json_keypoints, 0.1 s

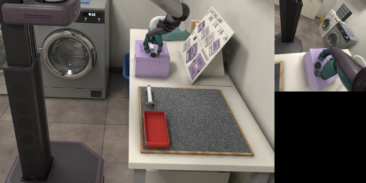R 489 65 131, 0 -1 -100, -76 65 -1, 40, tips 16 19 124, 23 74 125, 6 74 125, -10 40 64, -21 39 58. Base. Camera 369 -1260 685, 4 86 -50, 100 -1 5
{"arm": {"points": [488.6, 66.5, 251.1, 511.5, 45.2, 131.4, 466.1, 84.4, 130.7], "thumb": [15.6, 18.9, 124.4], "index": [23.3, 73.5, 125.3], "middle": [6.4, 74.2, 125.3], "ring": [-10.0, 39.7, 64.2], "little": [-21.2, 39.3, 57.9]}, "base": [0.0, 0.0, 0.000]}

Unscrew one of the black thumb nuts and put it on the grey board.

{"arm": {"points": [489.8, 65.1, 252.5, 494.4, 35.3, 132.6, 484.9, 94.2, 132.4], "thumb": [15.5, 19.0, 124.4], "index": [23.3, 73.6, 125.3], "middle": [6.6, 74.4, 125.2], "ring": [-10.1, 40.0, 65.1], "little": [-21.2, 39.3, 59.9]}}
